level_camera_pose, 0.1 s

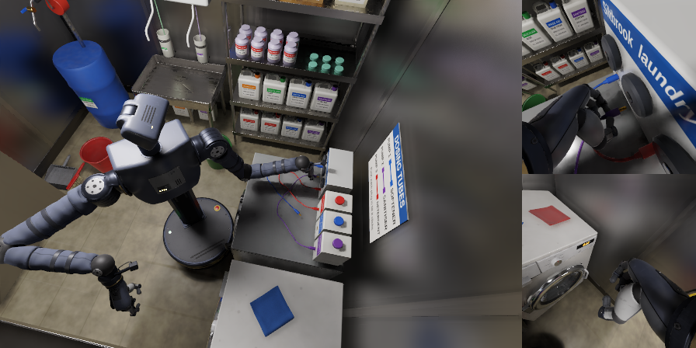R -431 1119 65, 25 97 4, 16 0 -99, 17, tips 17 24 106, 17 69 107, 6 44 74, -10 40 66, -22 39 59. L 338 1265 703, 29 89 -34, -21 -28 -94, 2, tips 19 -34 106, 18 -58 107, 6 -45 62, -10 -44 56, -22 -42 51. Base. Camera 1303, 3 87 49, 100 -4 0
R392780266525597504516500401017t500500500i500500500m500500500r500500500l500500500 L585816426529589466479472406002t500500500i500500500m500500500r500500500l500500500 B500500500

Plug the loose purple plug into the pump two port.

Rm500500499r500500499l501500500 L588816425530589466479472406000t500493496i502510494
